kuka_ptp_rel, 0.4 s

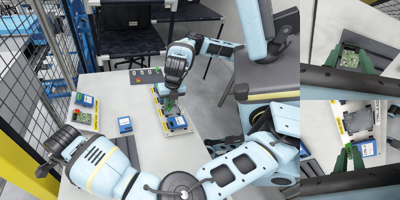R joints 124 -5 -83 87 -85 97 -31, 415 111 111, 0 -1 -100, -84 -55 0, 14. L joints 118 52 -85 61 87 -93 50, 604 486 50, 0 0 -100, 67 -74 0, 44. Torso joints 377. Base. Camera 334 603 624, 24 -67 -70, -93 -36 3

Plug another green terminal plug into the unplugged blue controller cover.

R: PTP_REL {A1 -1.35, A2 -6.02, A3 -1.72, A4 -1.42, A5 -1.41, A6 -1.95, A7 4.32}
R: GRIP(7.4)
L: PTP_REL {A1 0.00, A2 -0.04, A3 0.00, A4 -0.05, A5 0.00, A6 0.00, A7 -0.02}
